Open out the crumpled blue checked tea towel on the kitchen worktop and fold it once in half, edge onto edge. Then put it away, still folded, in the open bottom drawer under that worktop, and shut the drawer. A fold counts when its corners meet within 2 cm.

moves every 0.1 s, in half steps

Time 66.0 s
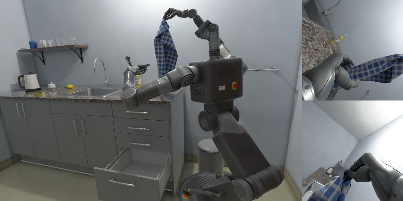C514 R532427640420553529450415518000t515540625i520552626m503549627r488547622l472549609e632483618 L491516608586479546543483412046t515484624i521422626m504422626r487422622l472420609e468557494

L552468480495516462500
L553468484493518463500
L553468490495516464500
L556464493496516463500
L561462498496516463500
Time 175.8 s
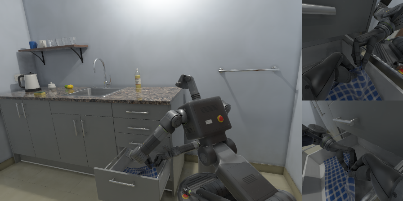C514 R493718573434568468463507593000t514541626i517553626m504549626r488547622l472550610e608681594 L488725576552574458437500423000t514463625i518449625m504452626r487453622l473451609e472658515

hold
hold
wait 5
R501496499t503525490i502483493m500495496r500501500
R502494496t502512495i503492497m500502498r499507500l499505500
R503492494t501495498i503506500m500512500r499517502l499512501
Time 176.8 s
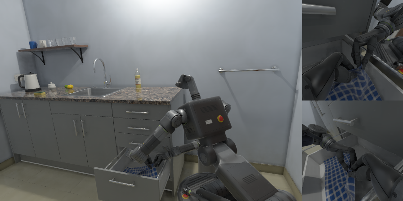C514 R493717573434568468463507593000t514541626i519554626m504551625r487551622l472552610e608681594 L488725576552574458437500423000t514463625i517448626m504452626r487453622l473451609e472658515

R505492493t501488499i503510499m500513500r500513500l500513500
R504494496t501486499i501512499m500513501r501508499l501512500
R504494496t500490500i501508499m500506500r501504499l501507499
R503492494t500497500i500503500m500502500
R506488492i500499500
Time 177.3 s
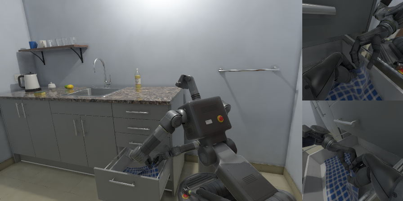C514 R494716571434568469463507593023t515528624i521566625m504565625r488564622l472567609e608681594 L488725576552574458437500423000t514463625i517448626m504452626r487453622l473451609e472658516

R511480485r500501500l500501500e501498501
R515472481
R518466478
R518466475
R520464474500494503500
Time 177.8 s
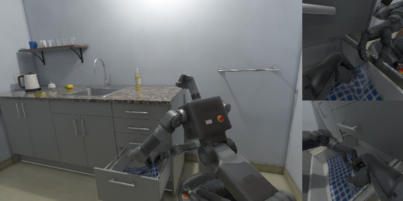C514 R497709566434568468463507593022t515528624i521564625m504565625r488565622l472567609e610681593 L488725576552574458437500423000t514463625i517448626m504452626r487453622l473451609e472658516

R520460471498490507500
R527452464497482514500e524504524
R536444456496476520500e540508517
R550446460493470522500e563510516
R562454465491470522500e577506522
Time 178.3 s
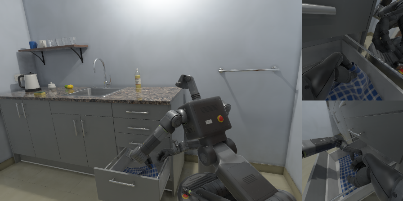C514 R506697557432557454446504584022t515528624i521564625m504565625r488565622l472567609e618683595 L488725576552574458437500423000t514463625i517448626m504452626r487453622l473451609e472658516

R578468475488470522500e584498545
R587478480486470523500e591492555
R590484486485470522500e595486554
R588486487485472522500e591482547
R574488489486476518500e575480535
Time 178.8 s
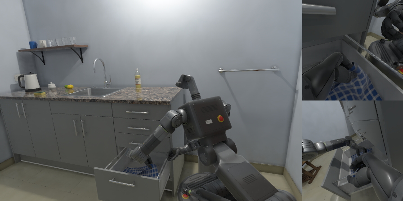C514 R526692552437539433427501569022t515528624i521564625m504565625r488565622l472567609e640681606 L488725576552574458437500423000t514463625i517448626m504452626r487453622l473451609e472658516

R556492493491482514500
R531492496495488507500
hold
hold
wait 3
R500500500
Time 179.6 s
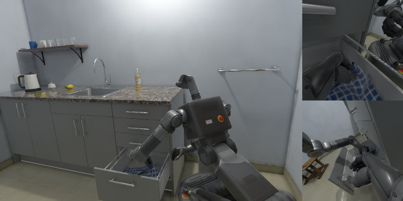C514 R532691551440535428423500564022t515528624i521564625m504565625r488565622l472567609e647679610 L488725576552574458437500423000t514463625i517448626m504452626r487453622l473451609e472658516

hold
hold
hold
L512504508500494500500
L525512518503490500500
L536518524504486499500e524524497
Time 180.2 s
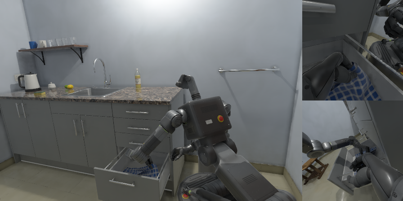C514 R532691551440535428423500564022t515528624i521564625m504565625r488565622l472567609e647679610 L490726578553574460439500421000t514463625i517448626m504452626r487453622l473451609e473659515

L537518529507484499500
L536520527506482497500
L537520529507482499500
L536524527506482500500
L534524528506484500500
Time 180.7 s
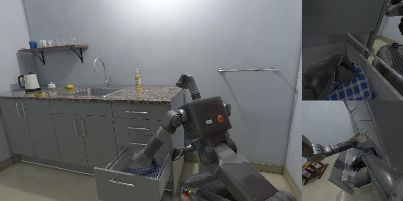C514 R532691551440535428423500564022t515528624i521564625m504565625r488565622l472567609e647679610 L499732585559575471451505413000t514463625i517448626m504452626r487453622l473451609e479665514

L531526528506484500500
L531528528507484502500
L528528528507484502500
L527528527507486502500
L524528527506486503500
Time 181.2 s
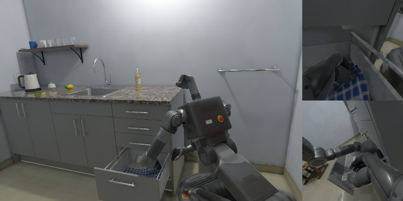C514 R532691551440535428423500564022t515528624i521564625m504565625r488565622l472567609e647679610 L506739592562577483462510408000t514463625i517448626m504452626r487453622l473451609e485670515

L522528524504488504500
L520528522504490504500
L517528522504490504500
L516526521504490504500
L515524519504492504500
